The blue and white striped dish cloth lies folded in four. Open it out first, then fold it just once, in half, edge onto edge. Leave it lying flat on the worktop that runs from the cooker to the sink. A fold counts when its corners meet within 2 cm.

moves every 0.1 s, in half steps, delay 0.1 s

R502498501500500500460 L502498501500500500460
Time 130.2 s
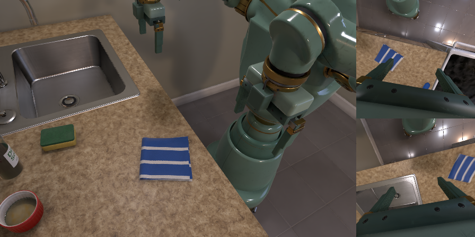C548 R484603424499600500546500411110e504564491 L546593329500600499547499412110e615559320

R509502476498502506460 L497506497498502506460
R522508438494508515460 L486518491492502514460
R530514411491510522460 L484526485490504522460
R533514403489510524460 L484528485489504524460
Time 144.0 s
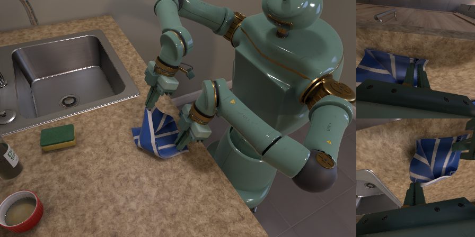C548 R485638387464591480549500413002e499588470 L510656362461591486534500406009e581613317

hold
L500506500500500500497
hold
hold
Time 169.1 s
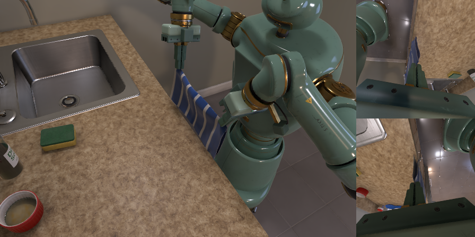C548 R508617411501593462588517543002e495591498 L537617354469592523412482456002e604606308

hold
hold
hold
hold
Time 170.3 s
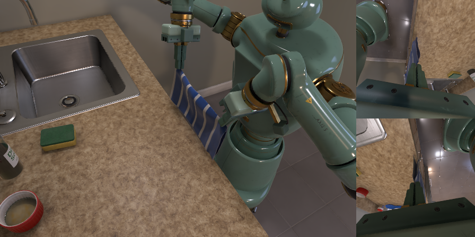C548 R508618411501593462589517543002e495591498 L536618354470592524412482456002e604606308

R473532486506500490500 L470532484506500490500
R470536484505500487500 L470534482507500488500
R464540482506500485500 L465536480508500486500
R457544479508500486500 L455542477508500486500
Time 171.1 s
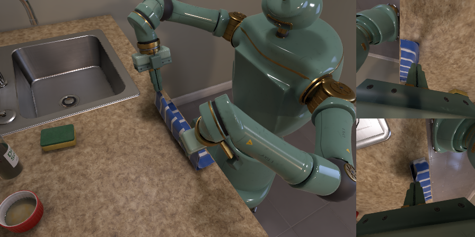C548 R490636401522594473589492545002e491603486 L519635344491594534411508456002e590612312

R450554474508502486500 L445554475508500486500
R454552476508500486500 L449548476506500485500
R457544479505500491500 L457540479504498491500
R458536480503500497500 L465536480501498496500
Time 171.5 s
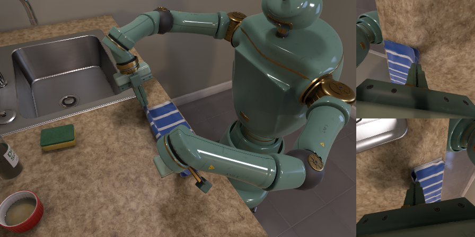C548 R479648396533592478587479543002e491610474 L507647339503592540412521457002e576616320

R464528482501500498500 L470528482501500498500
R472524485501502498500e512520453 L475522486501500496500
R484514492501502498500 L486512492
hold
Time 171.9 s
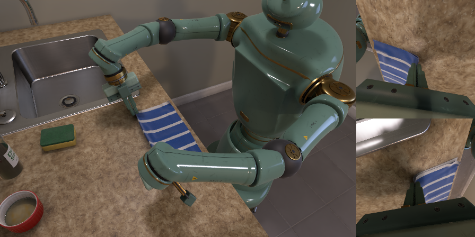C548 R472654392536591479587475543002e494614463 L501653335505591542413525457002e567617328

L502498501
hold
R500498500
L500498500
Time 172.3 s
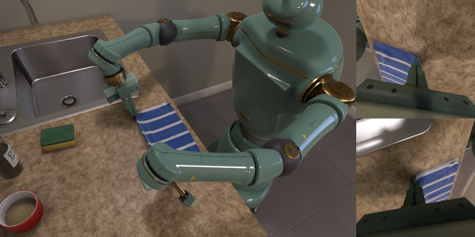C548 R472654392536591479587476543002e494615462 L501654335505591541413524457002e567617329

R502498501500500500520 L502498501500500500520
R502498501
hold
L500498500
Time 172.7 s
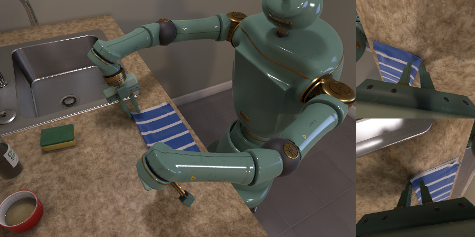C548 R472654392536591479587476543022e494615462 L501653335505591541413524457022e567617329

R499488504501498503500 L502486494499500504500
R492468510502494507500 L505466487495500507500
R500458511501490513500 L510452480494500510500
R515464510504484519500 L514446480492500516500
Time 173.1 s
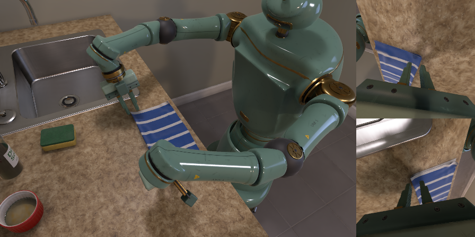C548 R470650393533592481587478545022e495613462 L501649333502592539412520456022e568616328

R536476512504480523500 L522446481490500520500
R559482514504478527500 L531446482490500522500
R571488521504478527500 L535444486490500522500
R573498528505478526500 L538442485488500521500
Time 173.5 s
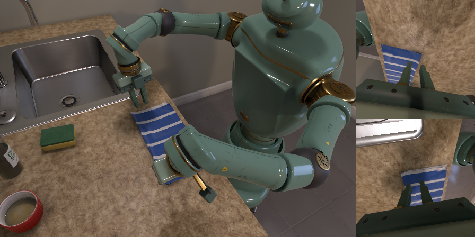C548 R480645396517598487582493557022e493608468 L506638329488594532411503455022e578613320

R568514530505478526500 L539444483488500521500
R564532529505476526500 L541446483490500522500
R549532523504482519500 L535456488491500518500
R524516511502492507500 L517478494
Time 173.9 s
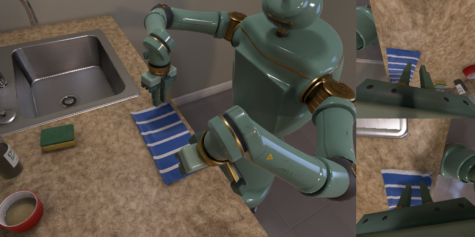C548 R494649402499600492571506570022e491608476 L515626325472593523412484456022e591611312

R505506504502498501500
hold
hold
R508512507500500500478
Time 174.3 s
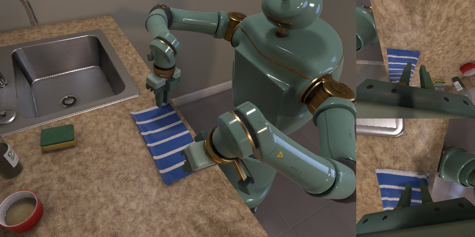C548 R495651402498600493570506571022e491608477 L515625324470593522412483456022e593610311

R509528514
R510526519
R514514518
R516506521
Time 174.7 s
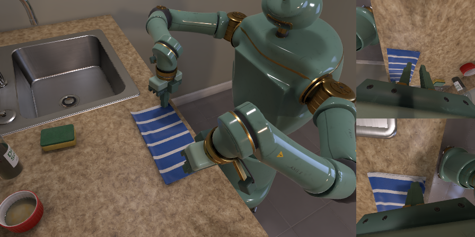C548 R497655405498600493570507571000e490611480 L515625324470593523412483456022e593610311

R513502522
R511502517
R506504511
R504506506
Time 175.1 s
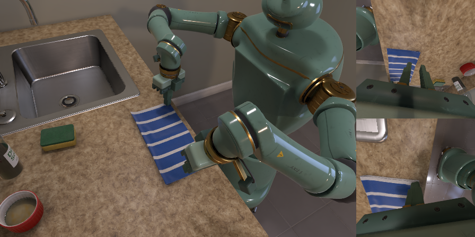C548 R500656409498600493570507571000e490611484 L515624324470593522412483456022e593610311

R504504501
R502492501
R499474502
R499454504494502500500
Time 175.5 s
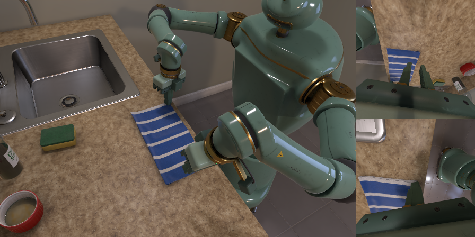C548 R500656410498600493570506571000e490611484 L515625324470593522412483456022e593610311

R498440510485506499500
R489432524479510498500
R475426538477512498500
R468422550479510498500
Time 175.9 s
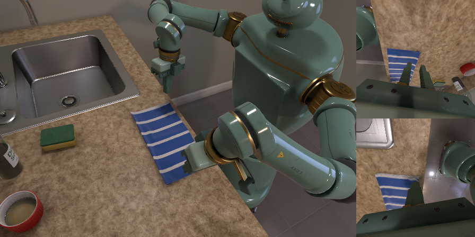C548 R498643413498598482574514566000e490606491 L516624324470593523412483456022e593610311

R468424554483508500500
R482452536489506500500
hold
hold
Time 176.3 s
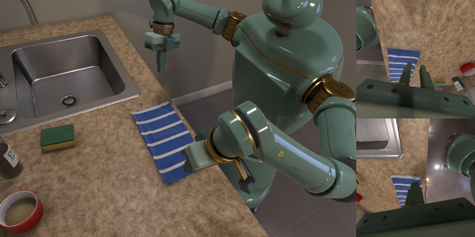C548 R493630422497596471577521560000e493603505 L516624325470593522412483456022e593610311

R501500498
R501502496503500499500
R506524468509496499500
R512548440517492500500
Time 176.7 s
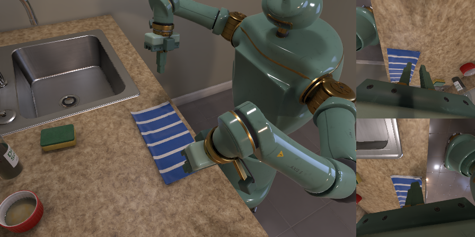C548 R493631421497596472577520561000e492603505 L516624325470593522412483456022e593610311

R516560431523490502500
R517560440523490502500
R512558462523490502500
R508556484523492502500
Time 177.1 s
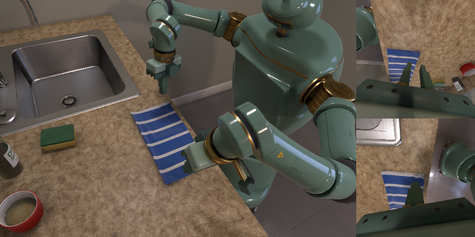C548 R496644407499599489572509569000e491604486 L515625324470593522412483456022e593610311

R510552502515494501500e499526476
R514542514
R514528520
R514518520
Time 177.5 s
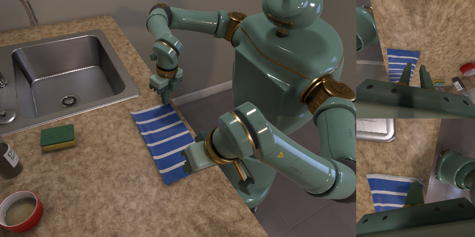C548 R498654408498600497570503572000e491609480 L515624324470593522412483456022e593610311

R510514512
R506514507
R500510504
hold
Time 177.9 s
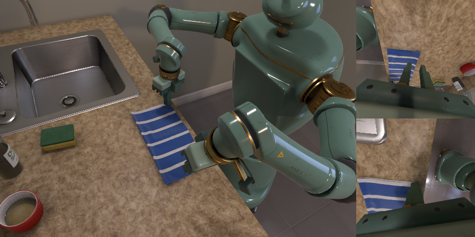C548 R499657410498600497570504572000e490611483 L516624324470593522412483456022e593610311

hold
hold
R502474501
R503450499
R503460499
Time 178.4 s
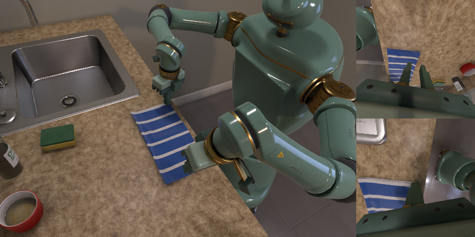C548 R499656410498600497570503572000e490610483 L515625324471593522412483456022e593610311

hold
R500498500
hold
R499494504498500499540
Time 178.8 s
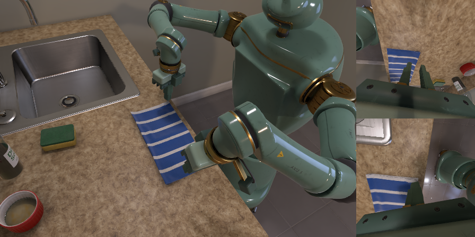C548 R499651410498600497570503572000e491606482 L515624324470593522412483456022e593610311

R485478522492504499500
R470460540484508498500
R461448547481510499500
R459446544481510499500
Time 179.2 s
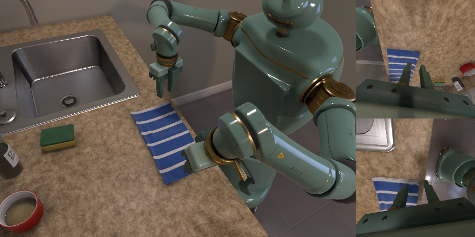C548 R496646414499600491572507569040e490606490 L515625324470593523412483456022e593610311

R460446543482508497500
R458448544482508497500
R458448544482510497500
R461450541482510497500
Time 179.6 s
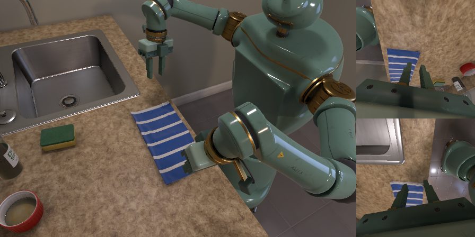C548 R487635424499597477576516562040e492605505 L516624324470593523412483456022e593610311

R475470525489506500500 L502498501
R492490510
R500498500500500500500
hold
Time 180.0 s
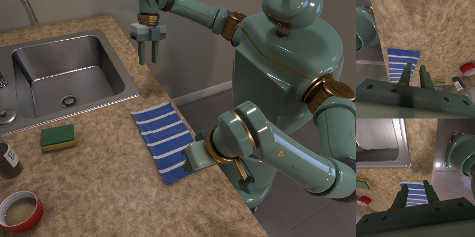C548 R481628430498595468579521557040e494605512 L516624325470593522412483456022e593610311

hold
hold
hold
hold
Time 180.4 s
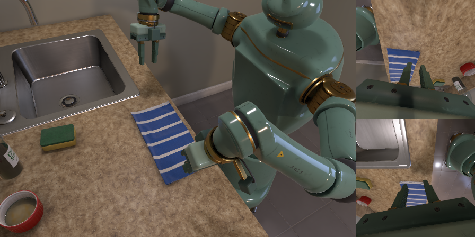C548 R481628430498595468579520557040e494605512 L516624324470593522412483456022e593610311

hold
hold
hold
hold
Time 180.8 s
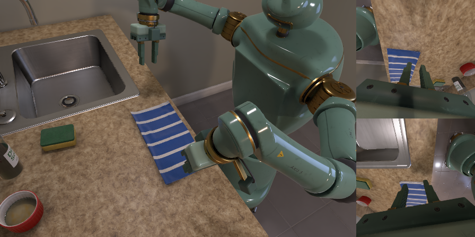C548 R481628429498595468579520557040e494605512 L516624324470593522412483456022e593610311

done
